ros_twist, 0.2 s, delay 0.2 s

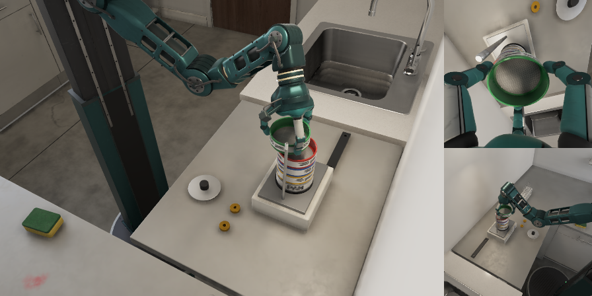R 589 172 251, -1 4 -100, -86 50 3, 96, tips 0 -57 153, 49 28 153, -48 28 153. Base. Camera 1045 -403 932, -56 43 -71, 66 75 -7

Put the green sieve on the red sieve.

twist: {linear: {x: 0.004, y: 0.003, z: -0.004}, angular: {x: -0.02, y: -0.01, z: -0.04}}
gripper: {position: 0.081}
thumb: {thumb_x: 0.000, thumb_y: 0.000, thumb_z: 0.000}
index: {index_x: 0.000, index_y: 0.000, index_z: 0.000}
middle: {middle_x: 0.000, middle_y: 0.000, middle_z: 0.000}
cmd_vel: {linear: {x: 0.000, y: 0.000}, angular: {z: 0.00}}
